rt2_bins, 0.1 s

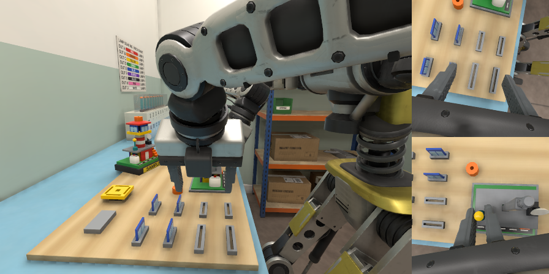R 367 21 93, 48 14 -87, 29 -96 0, 14. L 379 230 123, 1 -50 -87, -100 -3 0, 72. Base. Camera 349 543 274, 8 -97 -22, -100 -8 0

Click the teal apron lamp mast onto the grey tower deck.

0 127 128 127 128 128 128 255 128 128 128 128 128 128 89 128 128 128
